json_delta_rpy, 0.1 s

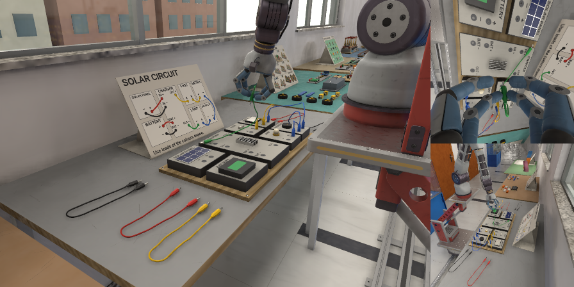R 565 -120 217, 25 -11 -96, 95 21 22, 22, tips 18 -20 130, 18 18 128, -18 15 146, -18 -7 144. Base. Camera 128 772 451, 51 -78 -37, -84 -54 -1

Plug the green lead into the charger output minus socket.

{"arm": {"position": {"x": -5.5, "y": -3.3, "z": -10.4}, "rotation": {"roll": -1.9, "pitch": 0.5, "yaw": -2.0}}}
